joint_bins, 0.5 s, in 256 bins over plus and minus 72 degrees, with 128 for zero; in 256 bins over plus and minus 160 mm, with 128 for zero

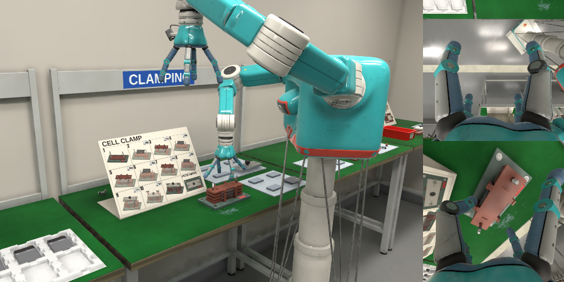R joints 76 40 -104 110 71 -60 -31, 346 -148 114, -1 -1 -100, -54 84 0, 76, tips 0 -44 123, 95 0 110, 0 45 124, -90 0 114. L joints 89 73 -51 96 -72 116 -42, 427 335 537, 0 0 -100, 0 -100 0, 126, tips 0 73 123, 73 0 123, 0 -73 123, -73 0 123. Torso joints 597. Base. Camera 313 1237 614, 6 -97 -25, -100 -7 2

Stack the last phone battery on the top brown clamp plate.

125 139 124 148 115 127 139 154 128 128 128 128 128 128 128 128 128 128 128 128 128 128 128 128 128 128 128 255 128 128 128 128 128 128 128 128 128 128 128 128 128 128 128 128
